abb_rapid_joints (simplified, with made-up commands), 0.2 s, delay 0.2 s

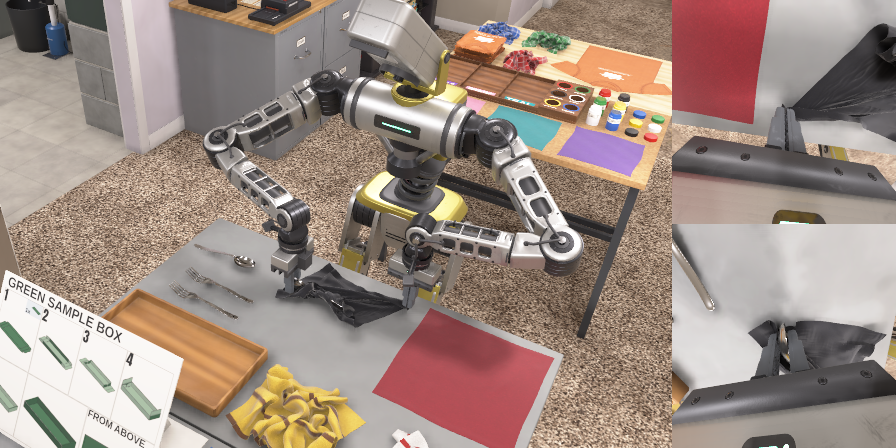R joints 67 35 -88 107 -111 85 -16, 385 -106 844, 0 0 -100, -100 1 0, 13. L joints 62 51 -90 132 62 -85 81, 288 156 852, 1 -2 -100, -1 -100 2, 2. Torso joints 432. Base. Camera 1433 566 1952, -71 -38 -59, -50 86 5
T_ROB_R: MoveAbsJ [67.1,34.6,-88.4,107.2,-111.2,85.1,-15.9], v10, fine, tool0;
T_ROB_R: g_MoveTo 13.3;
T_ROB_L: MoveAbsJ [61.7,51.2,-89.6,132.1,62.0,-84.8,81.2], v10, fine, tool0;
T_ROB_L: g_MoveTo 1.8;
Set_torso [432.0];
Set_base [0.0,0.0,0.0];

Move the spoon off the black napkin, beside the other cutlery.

T_ROB_R: MoveAbsJ [67.3,35.0,-88.3,107.4,-111.1,85.1,-16.1], v10, fine, tool0;
T_ROB_R: g_MoveTo 7.3;
T_ROB_L: g_MoveTo 0.0;
Set_base [-0.2,0.0,0.0];
